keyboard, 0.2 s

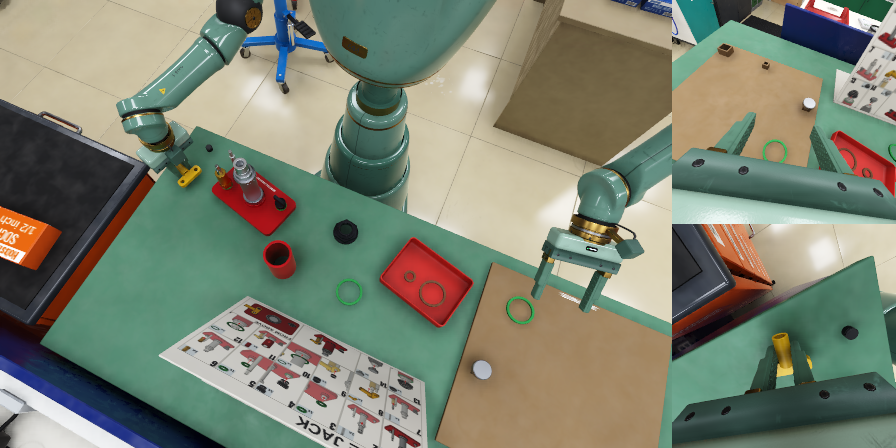R -379 828 475, 0 100 0, 63 0 78, 19. L 416 689 129, -21 62 -76, -96 0 27, 76. Base. Camera 853, 1 93 37, 100 -1 0

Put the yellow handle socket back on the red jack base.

R> d3 r24 x6
